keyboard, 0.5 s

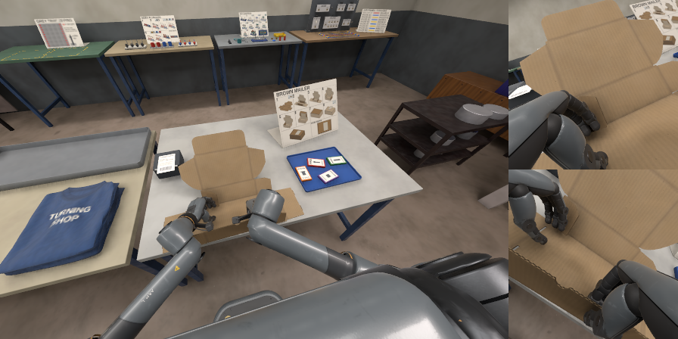R -4 609 272, 0 97 -25, -23 24 94, 0, tips 16 36 122, 24 49 124, 6 51 123, -13 53 119. L -170 628 326, 32 91 26, 24 19 -95, 33, tips 16 -22 123, 26 -70 124, 6 -72 124, -15 -72 121. Base. Head -14 49. Camera 1459, 0 75 66, 100 0 0

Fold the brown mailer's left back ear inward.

L> a10 r1 s13 k1 l2 z12 thumb 0 7 0 index 1 -10 0 middle 0 -7 -1 ring 0 -6 0
